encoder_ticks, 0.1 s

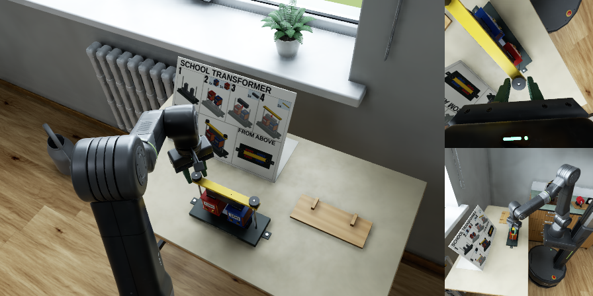R joints -37 30 88 0 62 155, 471 229 165, 0 0 -100, -88 47 0, 36. Torso joints 405. Base. Camera 11 -308 1110, 47 43 -77, 58 -81 -10
1626,2389,3051,2046,2752,3815,36,405,0,0,2048

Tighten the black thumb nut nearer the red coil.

1626,2388,3052,2045,2752,3545,36,405,0,0,2048
